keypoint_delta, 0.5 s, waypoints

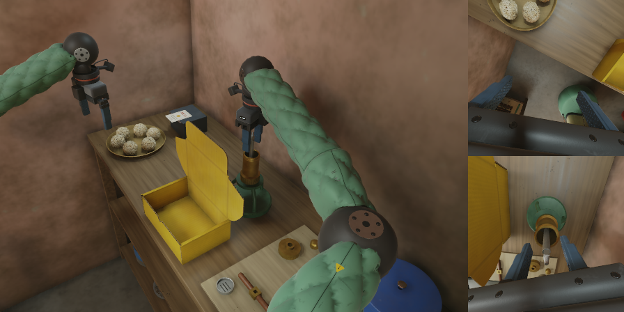R 67 575 845, 0 100 0, 57 0 82, 49. L -396 557 931, 0 100 0, 75 0 -66, 110. Base. Camera 804, 2 59 80, 100 -3 0

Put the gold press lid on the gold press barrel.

R529424450559501458439501540 L500500500 B500500500
